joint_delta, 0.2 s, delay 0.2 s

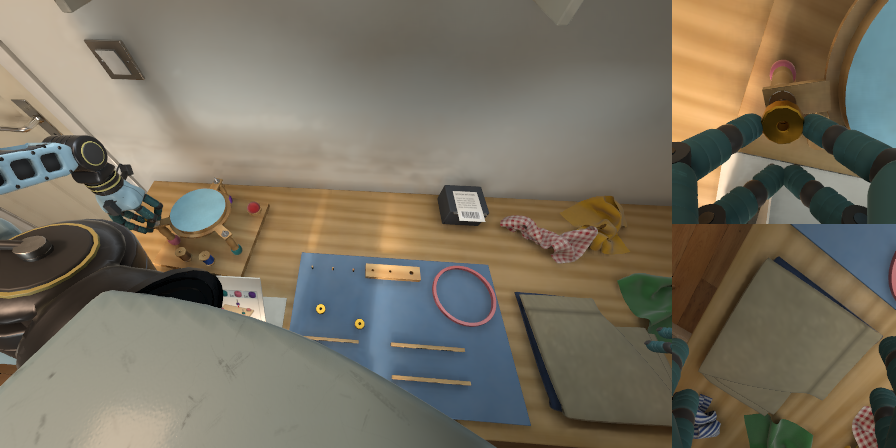R joints 86 94 -88 113 90 -88 -41, 378 -439 283, 0 0 -100, 50 87 0, 112, tips 19 -66 131, 19 66 131, -19 66 131, -19 -66 131. L joints 75 115 -107 91 98 -64 102, 192 632 159, -5 -5 -100, 64 -77 0, 21, tips 18 18 131, 19 -20 131, -19 -6 131, -19 6 131. Torso joints 805. Base. Head 29 57. Camera 112 34 711, 47 26 -84, 48 -88 0

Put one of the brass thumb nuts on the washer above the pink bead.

Ri500500500m500500500r500500500 L500494492493503508497485t500496498i500506498m500507497r500493497 B500500500 E500499
